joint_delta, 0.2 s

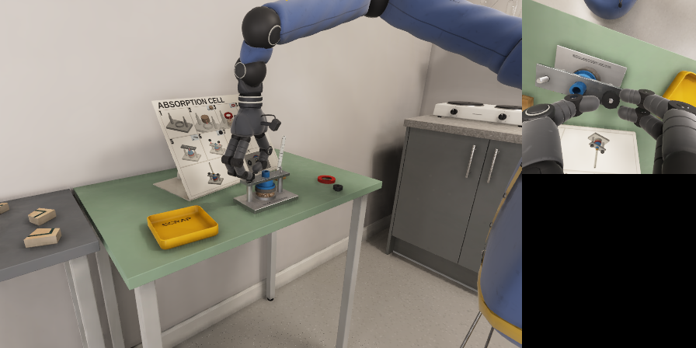R joints 116 12 -110 104 -70 21 87, 699 78 88, 0 0 -100, -7 100 0, 28, tips 0 -26 158, 15 25 161, -15 25 161. Torso joints 545. Base. Camera 169 646 359, 62 -71 -33, -75 -66 1

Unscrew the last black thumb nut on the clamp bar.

R481505523498474487744501t500500500i500500500m500500500 T501 B500500500
